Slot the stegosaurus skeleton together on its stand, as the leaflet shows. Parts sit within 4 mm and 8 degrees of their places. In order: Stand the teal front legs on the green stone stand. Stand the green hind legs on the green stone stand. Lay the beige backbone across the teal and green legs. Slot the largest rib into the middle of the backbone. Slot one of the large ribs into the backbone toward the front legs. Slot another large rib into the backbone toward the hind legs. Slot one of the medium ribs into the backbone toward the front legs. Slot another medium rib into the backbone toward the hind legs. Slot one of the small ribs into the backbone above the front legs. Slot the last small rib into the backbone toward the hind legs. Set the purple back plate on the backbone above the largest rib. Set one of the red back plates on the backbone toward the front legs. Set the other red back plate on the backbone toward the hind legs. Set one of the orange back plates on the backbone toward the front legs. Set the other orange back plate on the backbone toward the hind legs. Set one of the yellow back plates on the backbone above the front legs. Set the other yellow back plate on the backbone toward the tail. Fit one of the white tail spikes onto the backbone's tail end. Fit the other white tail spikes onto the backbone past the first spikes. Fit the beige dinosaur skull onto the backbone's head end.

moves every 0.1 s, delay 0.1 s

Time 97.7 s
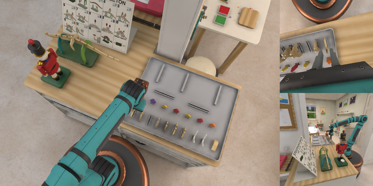C569 R496763326500600500408500538023

R499511499
hold
hold
hold
hold
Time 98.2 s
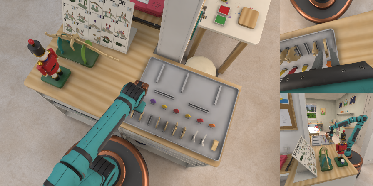C569 R496767326500600501408500539023

hold
hold
R499500499
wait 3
R499499500500500500478
hold
hold
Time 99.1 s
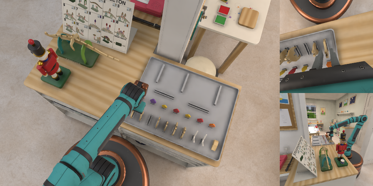C569 R495768326500600501408500539015

hold
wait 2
R500491499
R500482499
R499470500
R497461503
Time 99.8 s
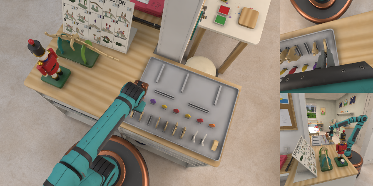C569 R495766326500600500408500539006

R492456512
R486456522
R480460535
R476465545
R472468550500499500500
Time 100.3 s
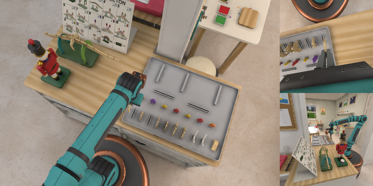C569 R492751332500600500408500539006

R470470552
R469470552
R468471552
R468471553
R468472552
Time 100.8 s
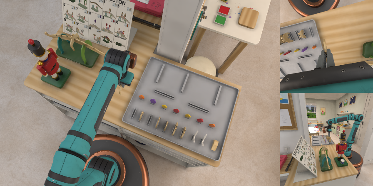C569 R481739351501600500408501538006

R469471552
R470471552
R470470551
R470470551
R470471551
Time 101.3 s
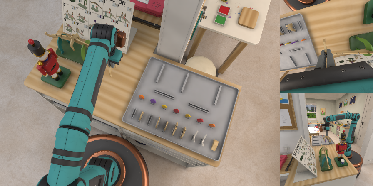C569 R469728372501600500408501538006

R469472551
R466476549
R461480546
R454486541
R448490537
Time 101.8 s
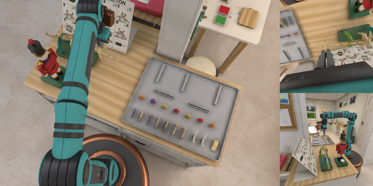C569 R457718391501600500408501538006

R444493534
R442495532
R441496531500499501500
R441496530
R441496531
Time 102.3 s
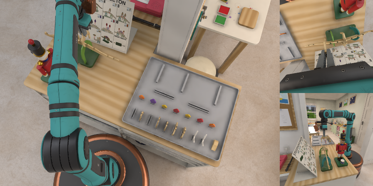C569 R436716405501600500407501538006

R443497531
R447501529
R453509525
R465523518
R477536511
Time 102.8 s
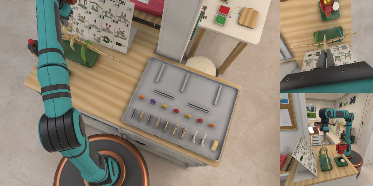C569 R414716417501600500407501537006

R489543505
R496542501
R499535499
R500527499
R500516499
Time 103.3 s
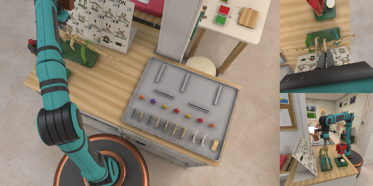C569 R408731420500600500407500537006

hold
R501502499
hold
hold
hold
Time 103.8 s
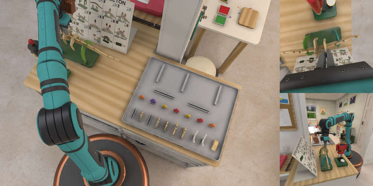C569 R408735420500600500407500537006

hold
hold
R501498498
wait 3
R500499497
R500500497
R500502497
R500503497
R500504498
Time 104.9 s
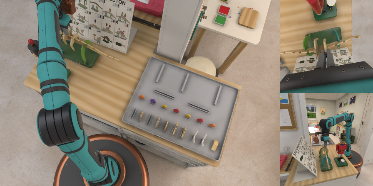C569 R408736419500600500407500537006

R500504498
R500504499
R500504499
R500503499
R500503499
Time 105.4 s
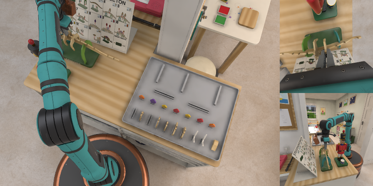C569 R408738419500600500407500537006

R501503499
R501503499
R501503499
R500503498
R500505498
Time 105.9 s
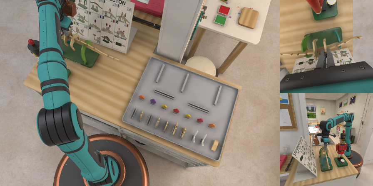C569 R408739419500600500407500537006

R500504498
R501503498
R501502498
R500502498
R500502499
